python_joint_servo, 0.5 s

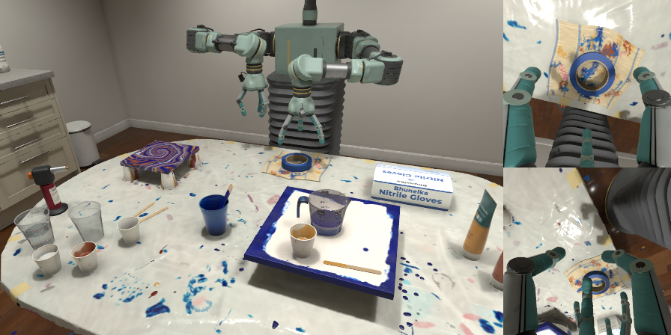R joints 101 28 -95 110 -115 105 109, 451 -91 921, 0 0 -100, -49 87 0, 59, tips 0 -45 147, 29 17 147, -29 17 147. L joints 85 27 -84 96 -132 115 -12, 512 106 867, 0 0 -100, 73 -68 0, 142, tips 0 82 147, 71 -41 147, -71 -41 147. Torso joints 287. Camera 1600 403 1336, -80 -37 -47, -39 92 -4
right.servo_j([1.756, 0.485, -1.660, 1.912, -2.000, 1.831, 1.899])
right.gripper.move(0.059)
right.move_thumb(0.000, -0.045, 0.147)
right.move_index(0.029, 0.017, 0.147)
right.move_middle(-0.029, 0.017, 0.147)
left.servo_j([1.490, 0.467, -1.469, 1.674, -2.305, 2.014, -0.215])
left.gripper.move(0.142)
left.move_thumb(0.000, 0.082, 0.147)
left.move_index(0.071, -0.041, 0.147)
left.move_middle(-0.071, -0.041, 0.147)
torso.move(0.287)

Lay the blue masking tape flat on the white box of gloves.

right.servo_j([1.746, 0.496, -1.664, 1.938, -2.006, 1.820, 1.892])
right.gripper.move(0.029)
right.move_thumb(0.000, -0.027, 0.145)
right.move_index(0.013, 0.008, 0.143)
right.move_middle(-0.013, 0.008, 0.143)
left.servo_j([1.457, 0.432, -1.449, 1.642, -2.350, 2.022, -0.174])
